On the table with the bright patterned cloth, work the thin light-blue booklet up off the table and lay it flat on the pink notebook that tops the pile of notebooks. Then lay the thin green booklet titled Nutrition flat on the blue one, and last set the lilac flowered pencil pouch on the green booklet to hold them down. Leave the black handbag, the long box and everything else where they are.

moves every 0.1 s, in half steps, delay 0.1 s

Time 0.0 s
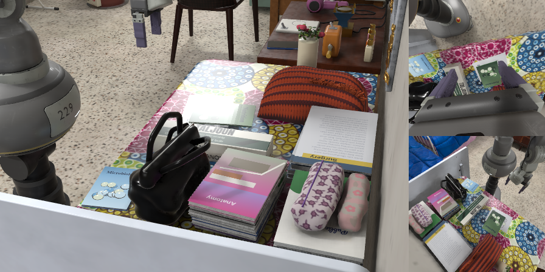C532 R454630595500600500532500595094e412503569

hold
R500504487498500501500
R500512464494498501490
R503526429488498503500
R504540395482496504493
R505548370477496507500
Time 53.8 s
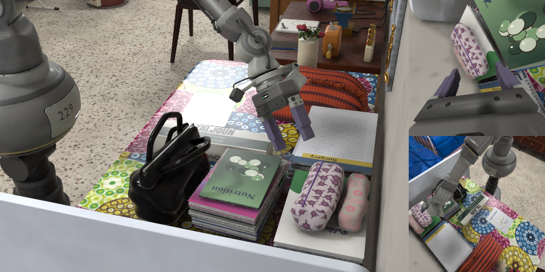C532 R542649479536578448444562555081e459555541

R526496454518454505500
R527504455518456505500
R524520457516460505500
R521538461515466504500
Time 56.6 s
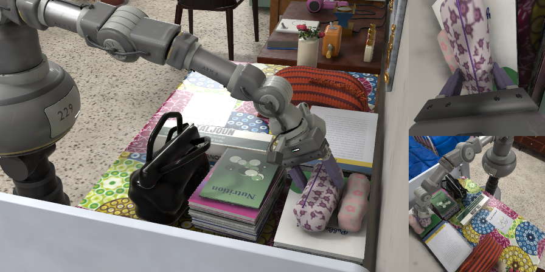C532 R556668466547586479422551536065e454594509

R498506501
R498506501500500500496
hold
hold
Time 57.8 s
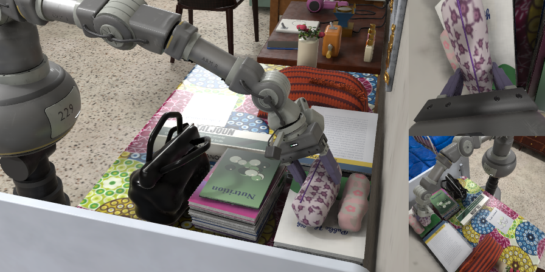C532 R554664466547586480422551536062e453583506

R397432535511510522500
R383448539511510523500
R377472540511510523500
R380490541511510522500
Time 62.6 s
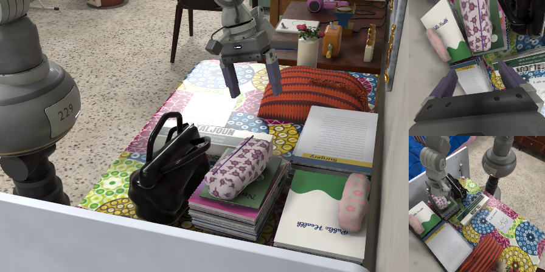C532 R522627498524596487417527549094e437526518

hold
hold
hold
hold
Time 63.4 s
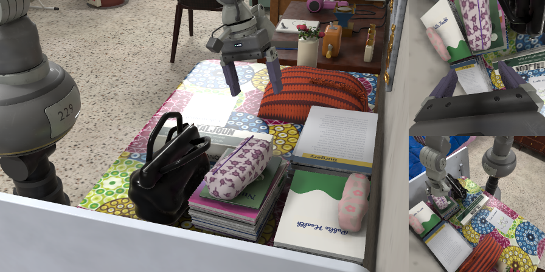C532 R522626498524596487417527549094e437526518

hold
hold
hold
hold
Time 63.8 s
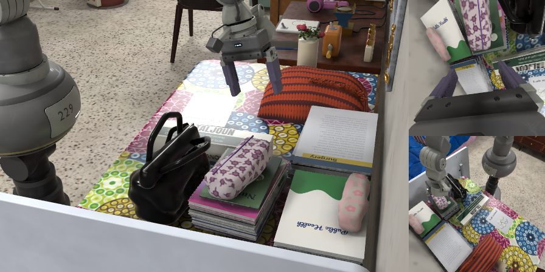C532 R522626498524596487417527549094e437526518

hold
hold
hold
hold
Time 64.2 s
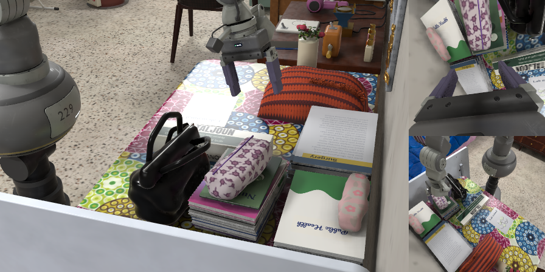C532 R522626498524596487417527549094e437526518

done
